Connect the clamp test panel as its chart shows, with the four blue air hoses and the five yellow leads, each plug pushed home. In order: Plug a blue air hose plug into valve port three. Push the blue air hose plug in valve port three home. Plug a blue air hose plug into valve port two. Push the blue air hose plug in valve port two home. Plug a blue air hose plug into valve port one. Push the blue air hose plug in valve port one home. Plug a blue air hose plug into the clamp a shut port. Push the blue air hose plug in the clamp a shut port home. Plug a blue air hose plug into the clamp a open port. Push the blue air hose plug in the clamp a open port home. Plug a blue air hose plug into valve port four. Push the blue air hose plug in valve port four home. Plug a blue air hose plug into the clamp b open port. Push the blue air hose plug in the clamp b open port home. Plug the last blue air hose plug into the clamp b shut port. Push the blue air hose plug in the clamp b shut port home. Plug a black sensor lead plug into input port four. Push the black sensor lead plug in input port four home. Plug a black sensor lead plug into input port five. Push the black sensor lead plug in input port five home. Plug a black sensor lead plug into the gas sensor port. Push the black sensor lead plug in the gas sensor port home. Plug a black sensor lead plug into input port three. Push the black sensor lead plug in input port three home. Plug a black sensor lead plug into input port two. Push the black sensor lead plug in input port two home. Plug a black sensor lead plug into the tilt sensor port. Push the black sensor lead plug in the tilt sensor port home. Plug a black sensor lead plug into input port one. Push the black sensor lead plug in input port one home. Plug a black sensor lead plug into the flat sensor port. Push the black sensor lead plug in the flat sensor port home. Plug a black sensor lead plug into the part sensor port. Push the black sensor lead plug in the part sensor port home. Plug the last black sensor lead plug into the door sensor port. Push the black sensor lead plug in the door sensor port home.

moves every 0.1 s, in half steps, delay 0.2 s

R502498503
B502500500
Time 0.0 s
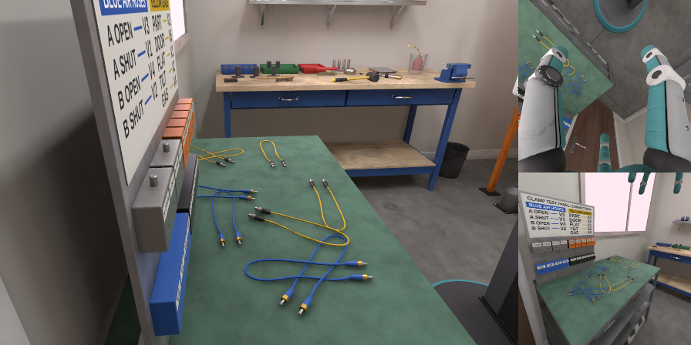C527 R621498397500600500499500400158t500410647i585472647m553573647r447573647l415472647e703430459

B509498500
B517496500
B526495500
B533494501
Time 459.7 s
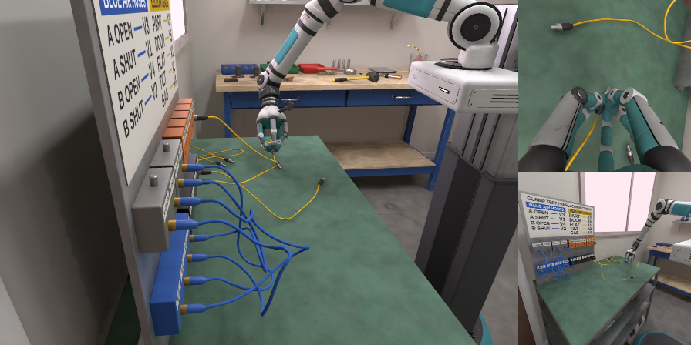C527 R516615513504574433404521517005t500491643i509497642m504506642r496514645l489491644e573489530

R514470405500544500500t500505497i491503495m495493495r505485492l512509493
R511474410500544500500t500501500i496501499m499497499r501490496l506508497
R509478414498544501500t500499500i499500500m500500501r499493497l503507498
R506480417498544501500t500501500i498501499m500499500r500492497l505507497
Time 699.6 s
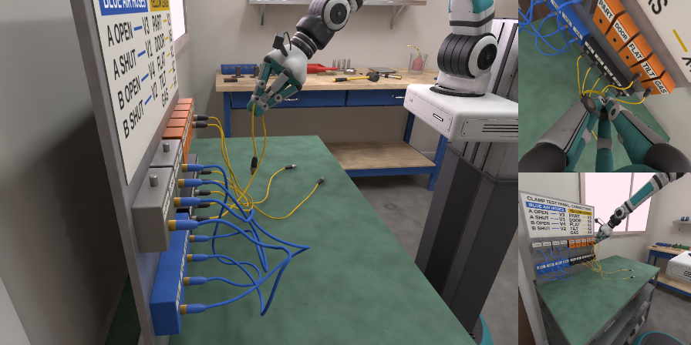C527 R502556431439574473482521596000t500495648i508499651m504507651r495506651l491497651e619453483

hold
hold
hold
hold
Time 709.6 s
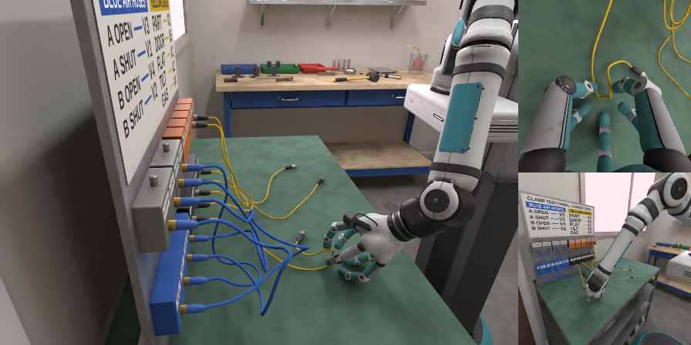C527 R548628391441574533566520572048t500468646i531490647m519526646r481526647l470490647e613499425

R504486499
R510472497
R518464494500506500500
R519460495500512500500
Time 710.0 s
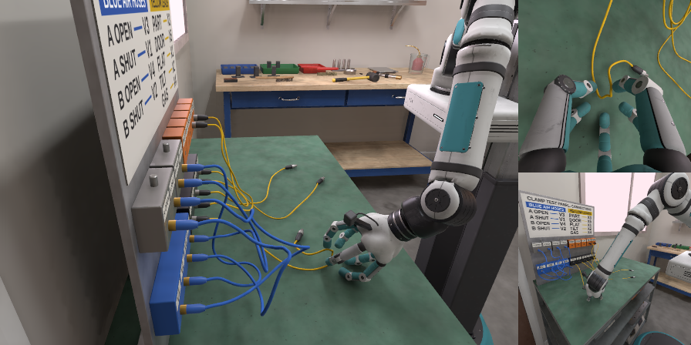C527 R549628391441574533566521572050t500467646i532490647m519526646r481526647l469490647e613499425

R507456512500516500500
R495458532500518500500
R490472539500518500500
R492484529500514500500
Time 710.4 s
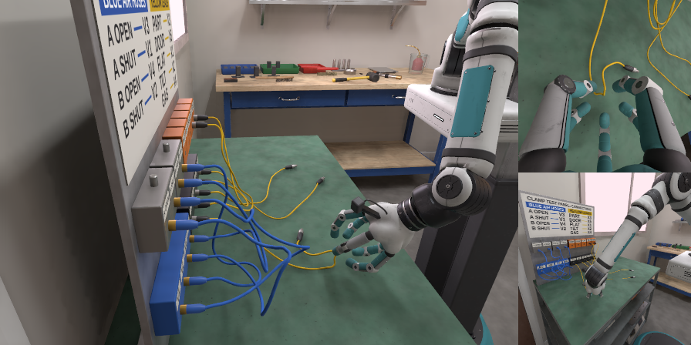C527 R551619391444574537571521567050t500467646i532490647m519526646r481527647l469490647e615494426

R497492515
R499496508500502500500
hold
hold
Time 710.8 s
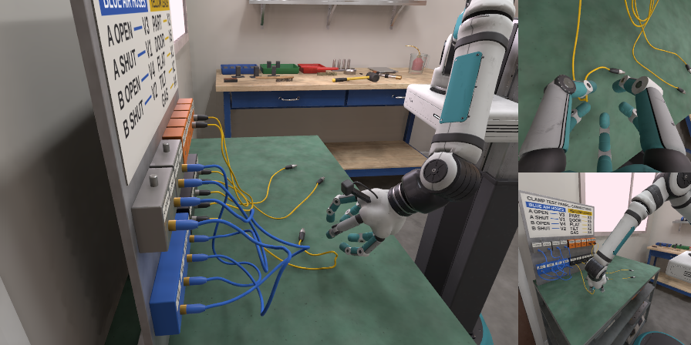C527 R549615397448574542577521560050t500467646i532490647m519526646r481527647l469490647e614491429

hold
hold
hold
hold
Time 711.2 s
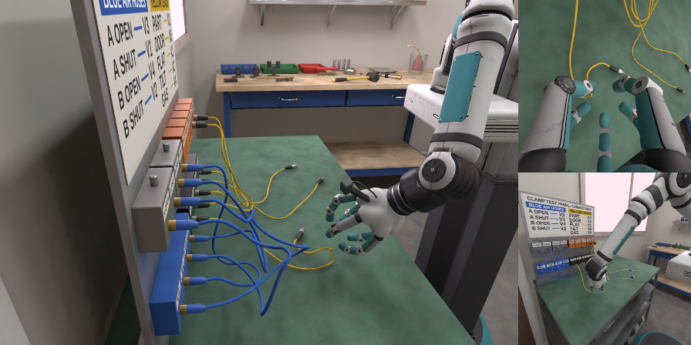C527 R549615397448574542577521560050t500467646i532490647m519526646r481527647l469490647e613491429

hold
hold
hold
hold
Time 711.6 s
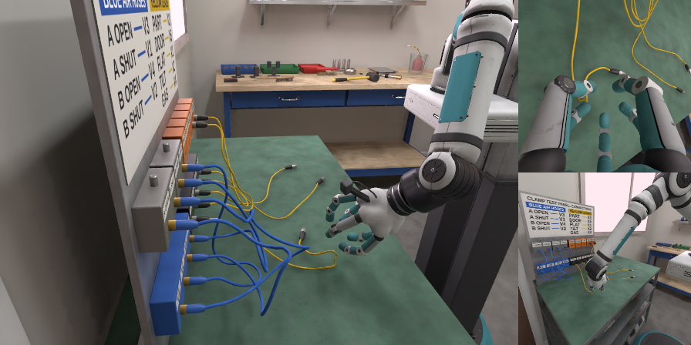C527 R549615397448574542577521560050t500467646i532490647m519526646r481527647l469490647e613491429

hold
hold
hold
hold
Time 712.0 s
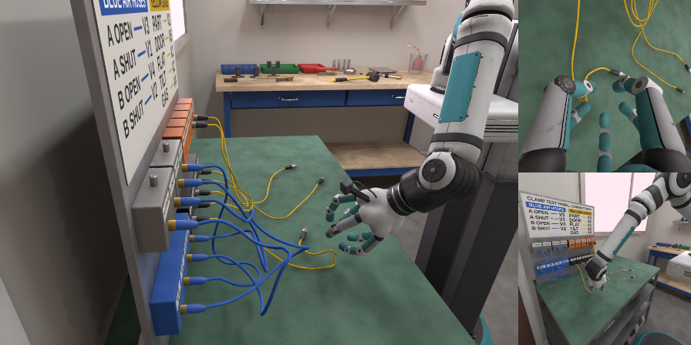C527 R549615397448574542577521560050t500467646i532490647m519526646r481527647l469490647e613491429

hold
hold
hold
hold
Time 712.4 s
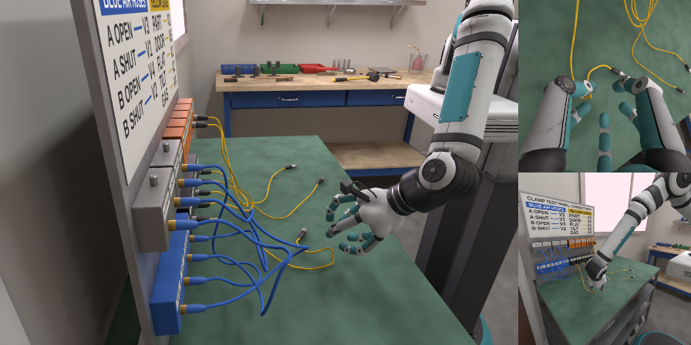C527 R549615397448574542577521560050t500467646i532490647m519526646r481527647l469490647e613491429

hold
hold
hold
hold
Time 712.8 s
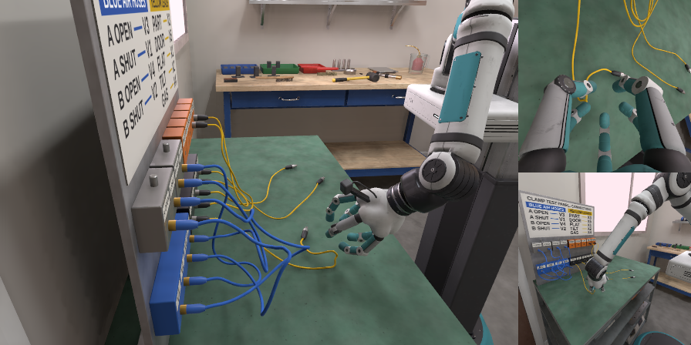C527 R549615397448574542577521560050t500467646i532490647m519526646r481527647l469490647e613491429

hold
hold
hold
hold
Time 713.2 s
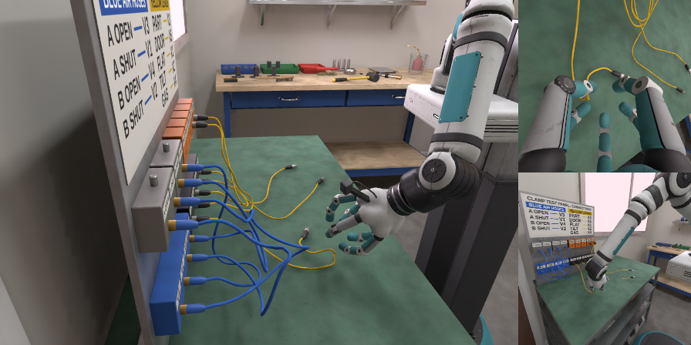C527 R549615397448574542577521560050t500467646i532490647m519526646r481527647l469490647e613491429

R500498503500502500500
R495498507497510500500
R490500510494516499500
R484500515492522496500
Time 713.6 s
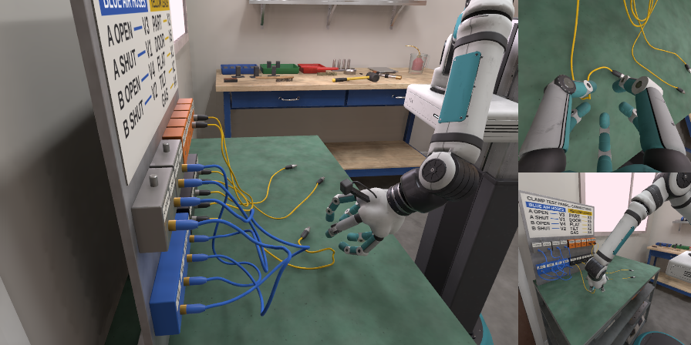C527 R549615397448574542578520560050t500467646i532490647m519526646r481527647l469490647e613491429

R481502518491528495500
R478502520491532495500
R479502522491532495500
R477502523489534496500
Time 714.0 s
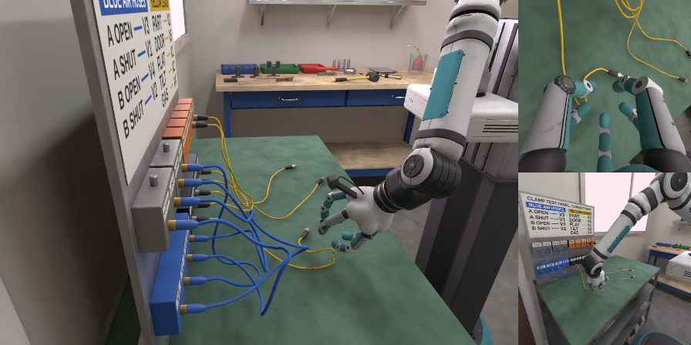C527 R546616400457578546587521545050t500467646i532490647m519526646r481527647l469490647e609492431

R476502524489536496500
R476502524489536496500
R474502523489536496500
R476502524489536496500
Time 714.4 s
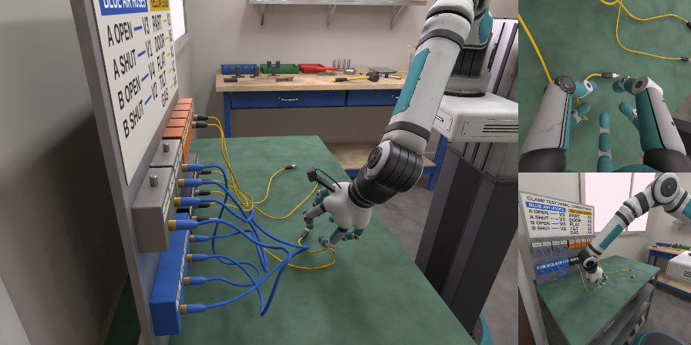C527 R541617405473583549596520519050t500467646i532490647m519526646r481527647l469490647e603495434

R477500523489534496500
R479500519489532496500
R481500518491530495500
R482500516492524496500
